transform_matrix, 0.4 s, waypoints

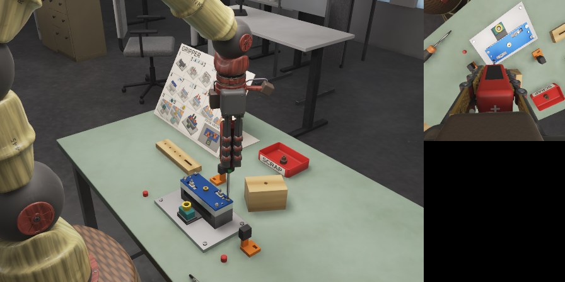R 495 -15 223, 1 0 -100, 62 78 1, 41. Camera -100 -562 735, 60 61 -51, 71 -70 0
matrix: -0.784 0.621 0.008 0.495 0.621 0.784 0.003 -0.015 -0.004 0.008 -1.000 0.223; gripper: 0.041

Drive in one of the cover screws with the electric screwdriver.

matrix: -0.785 0.619 0.009 0.494 0.619 0.785 -0.002 -0.015 -0.008 0.004 -1.000 0.215; gripper: 0.031
